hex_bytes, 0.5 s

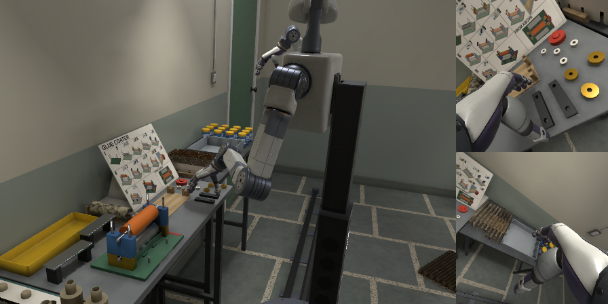R 209 186 1913, 0 100 0, -91 0 40, 96, tips 15 -12 123, 21 106 124, 4 106 125, -13 107 122, -28 104 102. L -75 653 1487, -1 100 1, 95 2 -32, 96, tips 15 12 123, 22 -106 124, 4 -106 125, -13 -107 122, -28 -104 102. Base. Camera 701, 1 30 95, 100 -4 0

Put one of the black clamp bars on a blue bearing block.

80080080080080080000080080080080080080080080080080080080080080080080481084D800800800000800800800800800800800800800800800800800800800800800800
